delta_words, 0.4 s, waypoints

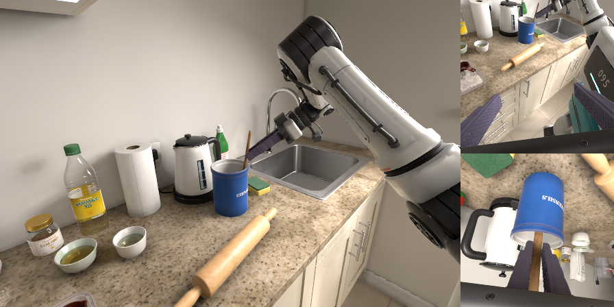R 55 264 685, -79 61 7, -9 0 -100, 16. L 22 149 -68, 9 53 84, 96 -26 6, 128. Camera 464, -1 35 94, 100 4 0

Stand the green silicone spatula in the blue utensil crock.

R right 3 tipaway 0 open 30 L right 0
